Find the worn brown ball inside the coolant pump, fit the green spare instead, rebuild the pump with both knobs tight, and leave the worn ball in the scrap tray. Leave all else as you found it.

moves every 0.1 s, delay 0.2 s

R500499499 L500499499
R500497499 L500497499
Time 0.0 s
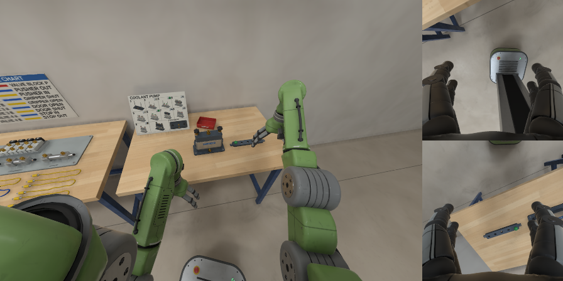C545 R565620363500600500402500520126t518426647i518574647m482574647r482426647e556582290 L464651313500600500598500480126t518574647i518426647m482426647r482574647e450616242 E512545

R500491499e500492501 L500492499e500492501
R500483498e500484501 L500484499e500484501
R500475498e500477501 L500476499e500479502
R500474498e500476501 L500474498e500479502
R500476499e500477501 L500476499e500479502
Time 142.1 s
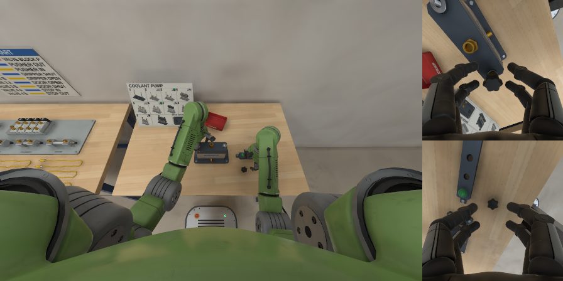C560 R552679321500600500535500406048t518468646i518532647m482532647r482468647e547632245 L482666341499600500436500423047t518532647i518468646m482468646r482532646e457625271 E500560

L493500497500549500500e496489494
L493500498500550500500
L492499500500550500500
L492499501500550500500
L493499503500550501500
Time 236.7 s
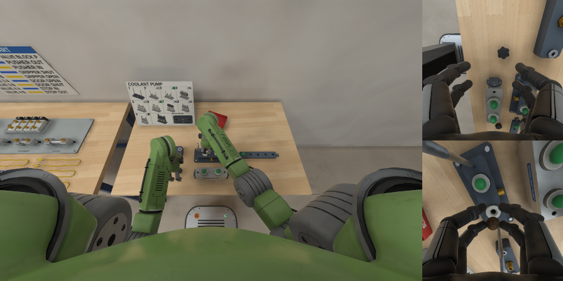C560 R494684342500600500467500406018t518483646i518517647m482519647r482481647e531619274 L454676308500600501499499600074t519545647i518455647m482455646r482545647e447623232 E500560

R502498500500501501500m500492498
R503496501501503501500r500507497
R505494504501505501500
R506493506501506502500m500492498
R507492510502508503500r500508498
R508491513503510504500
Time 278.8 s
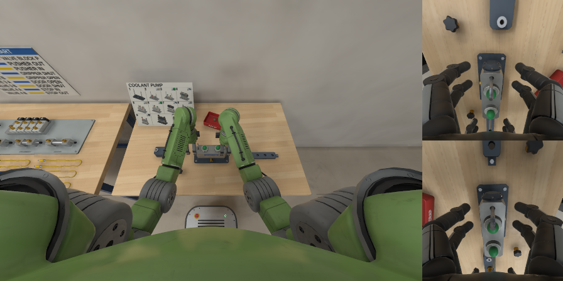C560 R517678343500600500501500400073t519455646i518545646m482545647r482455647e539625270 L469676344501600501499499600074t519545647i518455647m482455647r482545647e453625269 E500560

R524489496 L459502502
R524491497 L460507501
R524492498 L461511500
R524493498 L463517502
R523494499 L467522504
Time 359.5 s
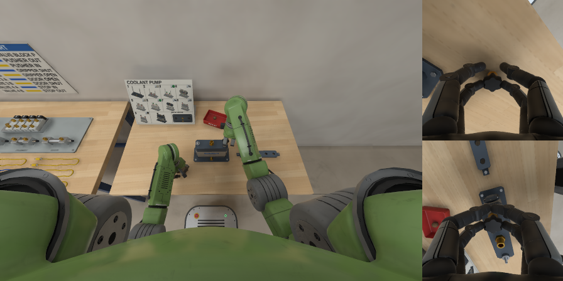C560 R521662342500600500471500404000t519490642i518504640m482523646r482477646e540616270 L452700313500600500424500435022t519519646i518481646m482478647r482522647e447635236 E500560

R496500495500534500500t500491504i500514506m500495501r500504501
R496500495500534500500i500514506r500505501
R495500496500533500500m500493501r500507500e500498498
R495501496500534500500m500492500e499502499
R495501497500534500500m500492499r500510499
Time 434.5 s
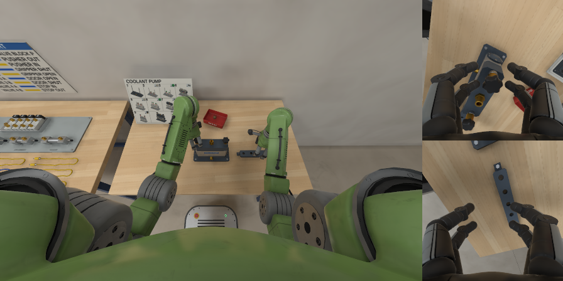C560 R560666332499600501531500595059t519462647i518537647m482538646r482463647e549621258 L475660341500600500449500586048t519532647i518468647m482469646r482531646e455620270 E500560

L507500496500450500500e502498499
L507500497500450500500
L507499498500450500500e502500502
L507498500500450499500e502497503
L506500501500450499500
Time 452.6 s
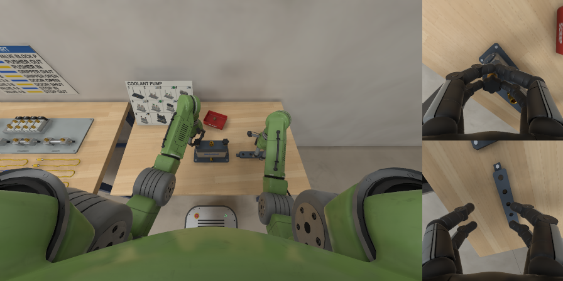C560 R560670332499600501531500595059t519462647i518537647m482538646r482463647e549624258 L476664347500600499573500569000t518510641i518497639m482476646r482522646e456610273 E500560

L505499500500534499500t500499500i500501500m500523492r500479492
L505499500500534500500t500499500i500500501m500522492
L505499499500533500500t500500499r500480493e502499502
L505499498500530500500t500501500i500499500m500521493
L504499498500526500500m500520493r500481493
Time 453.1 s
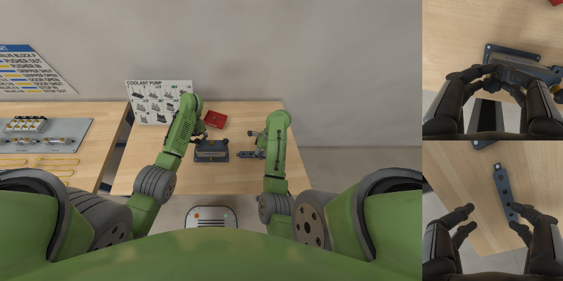C560 R560668332499600501531500595059t519462647i518537647m482538646r482462647e549624258 L478663348500600500599500513000t518510642i518496640m482477646r482522646e457608274 E500560

L503499498500521500500t500499500i500500499m500522492r500480492
L501502498500515500500t500494499i500506499m500524492r500478493
L500501498500509499500i500505499m500523492r500479493
Lt500496499i500504499m500522492r500480493
Lt500510504i500484506m500501501r500500501
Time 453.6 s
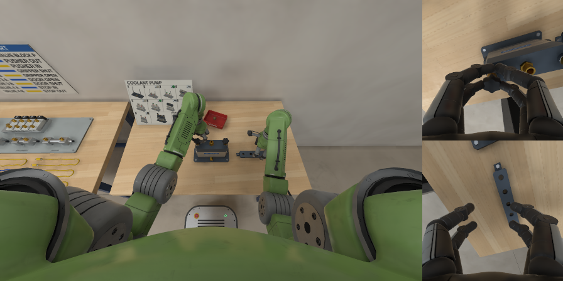C560 R560668332499600501531500595059t519462647i518537647m482538646r482462647e549623258 L480662348500600500595500469000t518510642i518496640m482480645r482519645e457606274 E500560

Lm500502501r500500502
Lm500502501
Lt500508501i500489501m500498500r500504500
Lt500512501i500487501m500491500r500510500
Lt500512500i500487500m500488499r500513499
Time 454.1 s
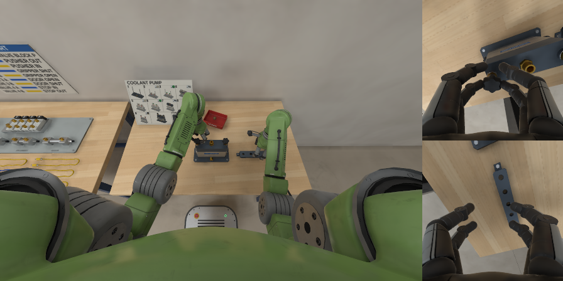C560 R560668332499600501531500595059t519462647i518537647m482538646r482462647e549623258 L480662348500600500594500466019t518518646i518483646m482478647r482522647e457606274 E500560

Lt500508500r500509499
Li500496500m500496500r500503500
Lr500499500
Lm500501500
hold
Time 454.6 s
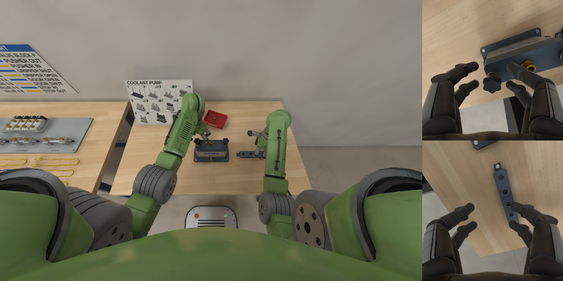C560 R560668332499600501531500595059t519462647i518537647m482538646r482462647e549623258 L480662348500600500594500466048t518532647i518468647m482467647r482533647e457606274 E500560

L499500499500497500500
L498500499500490500500e500507502
L496500500500480500500
L495499500500471500500
L494498500500462500500
L493500498500456500500
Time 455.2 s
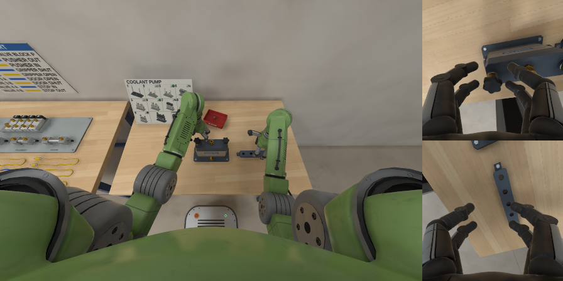C560 R560667332499600501531500595059t519462647i518537647m482538646r482462647e549623258 L479661348500600500599500487048t518532647i518468647m482468647r482532647e457607274 E500560

L493500496500452500500
L493500495500450500500
L493499495500450500500
L494499493499450500500
L495500492499450500500
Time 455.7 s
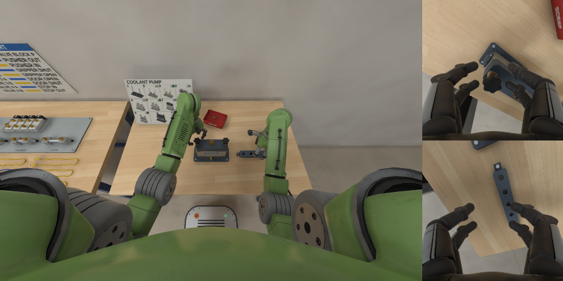C560 R560667332499600501531500595059t519462647i518537647m482538646r482463647e549623258 L476661347501600500575499566048t518532647i518468647m482468647r482532647e456612273 E500560

L497500491500450501500
L498500491500451501500
L499501492500451500500e499506496
L501501492500450500500
L503500492500450500500
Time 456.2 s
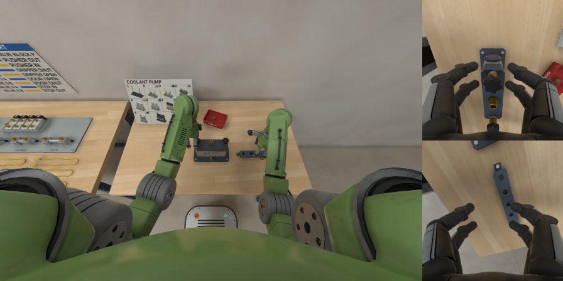C560 R560667332499600501531500595059t519462647i518537647m482538646r482462647e549623258 L474661343500600501493499600048t518532647i518468647m482468647r482532647e455617271 E500560

L504500493500450500500
L505499494499450499500
L506499495499450499500e501502500
L506500496500451500500e501499499
L507500496500451500500
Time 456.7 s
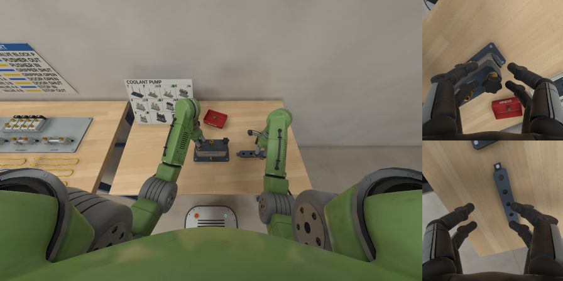C560 R560667332499600501531500595059t519462647i518537647m482538646r482462647e549623258 L476661340500600500416500554048t518532647i518468647m482468647r482532647e455622269 E500560

L507500497500450500500e502501501
L507499500500450500500e503498502
L507500501500450500500
L507500503500450500500e503500505
L505499505500450500500
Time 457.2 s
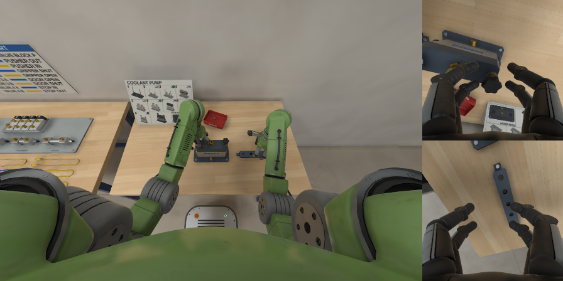C560 R560668333499600501531500595059t519462647i518537647m482538646r482462647e549623258 L480663339499600500406499466048t518532646i518468647m482468647r482532647e456623269 E500560

L504498505500450500500e503499507
L503499505501450500500
L502499505501453500500e502499505
L501500505501458499500
L500500504500466499500
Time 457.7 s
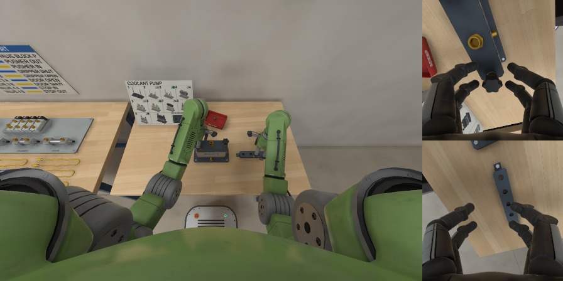C560 R560669332499600501531500595059t519462647i518537647m482538646r482462647e549624258 L483664342499600500470499404048t518532647i518468647m482468647r482532647e458624272 E500560

L499500503500476500500
L499498502500486500500
L500499500501494500500
Lt500495500i500506500m500506500r500494500
L500499498500500500500t500489500i500511500m500511500r500488500
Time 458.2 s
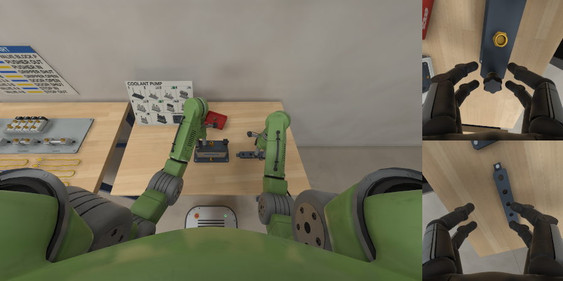C560 R560670332499600501531500595059t519462647i518537647m482538646r482462647e549624258 L483665344500600499517499401048t518532646i518468647m482468647r482532647e458626275 E500560

Lt500488500i500512500m500512500r500488500
L499500499t500496499i500507498m500506498r500494498
Lt500490496i500517494m500517494r500482493
Lt500483492i500527487m500530487r500470486
Lt500478489i500531483m500537481r500462480
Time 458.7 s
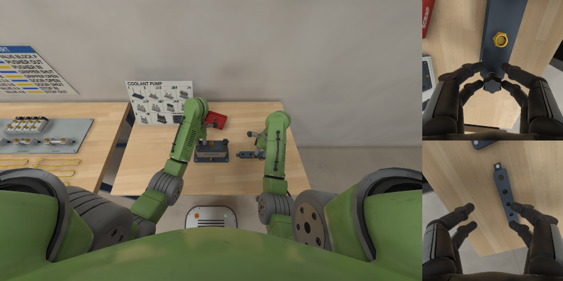C560 R560670332499600501531500595059t519462647i518537647m482538646r482462647e549624258 L483665344500600500518500402024t518521646i518480646m482476646r482524647e458626275 E500560

Lt500486493i500520489r500462481
Lt500493497i500509496m500532485r500466484
Lt500495498i500506498m500529487r500470487
Lt500497499i500504499m500527489r500472489
Lt500498499i500502499m500524490r500474490
Lt500499500i500501500m500523492r500476491
Lt500499500i500500501m500521492r500477491
Lt500499500i500499500r500478492
L499499498500504500500t500501500i500499500m500520493r500479493
L500499497500510500500i500498500m500518493r500481493
L500499496500517500500t500502500i500497501m500517494r500482493
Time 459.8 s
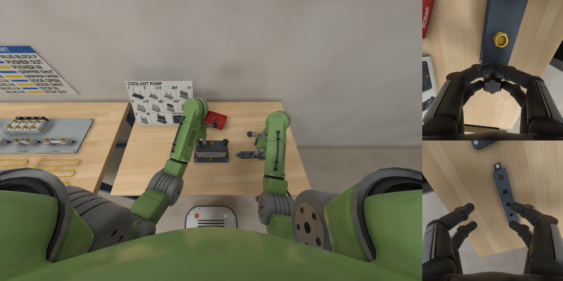C560 R560670332499600501531500595059t519462647i518537647m482538646r482462647e549624258 L483665344500600500518500402000t518510642i518496640m482477646r482523646e458626275 E500560

L499499495500525500500t500501500i500499501m500518494r500480493
L499500494500529500500t500498499i500502499m500521492r500478492
L499500494500530500500t500495498i500506497m500525490r500474490
L498500494500530500500t500495498i500507497m500526490r500473489
L497500495500530500500t500497499i500504498m500525490r500474490
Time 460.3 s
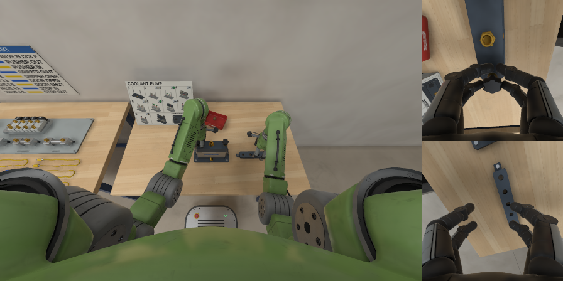C560 R560670332499600501531500595059t519462647i518537647m482538646r482462647e549624258 L483665342500600500483500402001t518512642i518495640m482477646r482523646e458625273 E500560

L497499495500530500500t500499500i500502499m500524491r500476491
L496499495500530500500i500501500m500522492r500477492
L496500496500530500500t500501500i500500501m500521492r500479492
L496499496500529500500i500499501m500520493
L495499496500530500500t500501500i500499500m500519493r500480493
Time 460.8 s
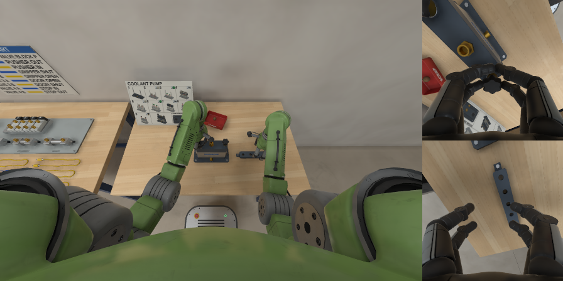C560 R560670332499600501531500595059t519462647i518537647m482538646r482463647e549624258 L482665340500600500433500426000t518510642i518497640m482477646r482523646e457623270 E500560

L495499497500530500500i500499500r500481493
L495499497500527500500t500499500i500501499m500521492r500479492
L496499498500522500500t500498500i500502499m500523492r500478492e498492497
L497499498500514500500t500498499i500503498m500524491r500477491
L498499498500507500500i500502499m500523491r500478491
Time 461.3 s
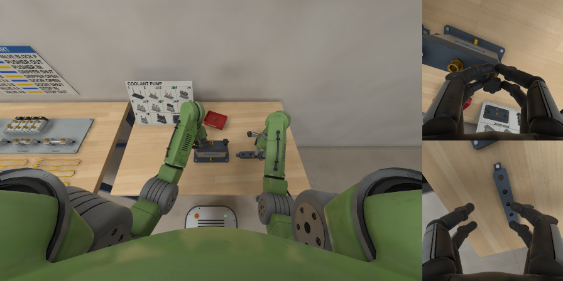C560 R560670332499600501531500595059t519462647i518537647m482538646r482462647e549624258 L480665339500600500405500470000t518511642i518496640m482476646r482522646e455621268 E500560

Lt500499500i500501500m500522492r500479492
Lt500500501i500500501m500521492
Lr500480492
Lt500493496i500510494m500531486r500470486
Lt500482489i500523484m500545474r500457474
Lt500482489i500523484m500546473r500455473
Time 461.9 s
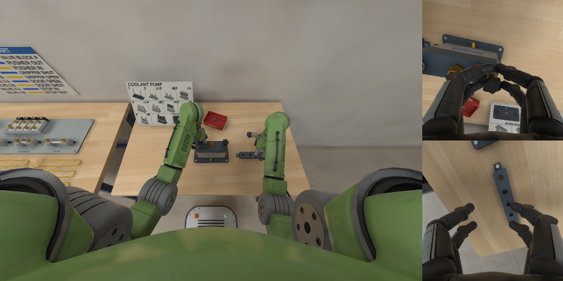C560 R560671332499600501531500595059t519462647i518537647m482538646r482463647e548625257 L479666339500600500402500482000t518510643i518496641m482476646r482522646e455621267 E500560

Lm500546472r500455472
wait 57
L499498498500508500500
L498498498500515500500
L498498498501519500500
L498498498501518500500
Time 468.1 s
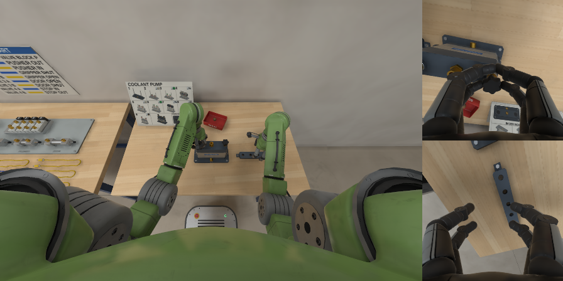C560 R560671332499600501531500595059t519462647i518537647m482538646r482462647e549625257 L479666339500600500401500485000t518508641i518499638m482477646r482521645e455621267 E500560

L499498498500512500500
hold
hold
hold
hold
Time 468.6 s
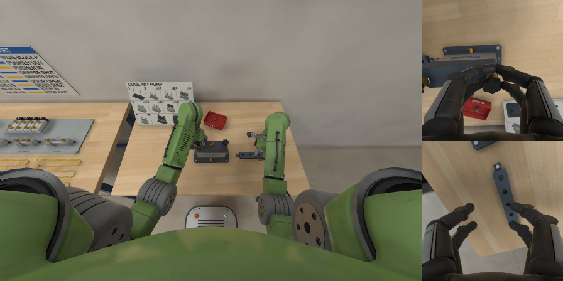C560 R560671332499600501531500595059t519462647i518537647m482538646r482462647e549625257 L478666338500600499400500507000t518508641i518499638m482477646r482521645e455620267 E500560

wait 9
L499498498501509500500
L498497499501516500500
L497497499500519500500
L497497499500518500500
L498498498501512500500
L499498498501506500500
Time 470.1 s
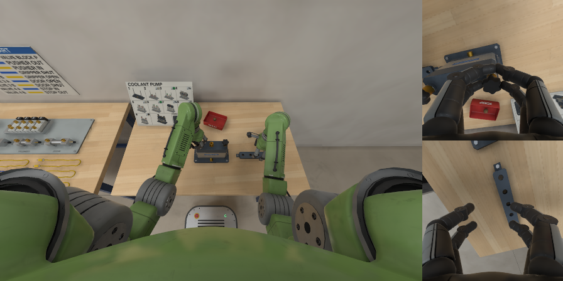C560 R560671332499600501531500595059t519462647i518537647m482538646r482462647e549625257 L477666339500600499404500527000t518508641i518499638m482477646r482521645e455619267 E500560

hold
hold
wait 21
L499497498500506500500
L498497498500511500500
L498498498501513500500
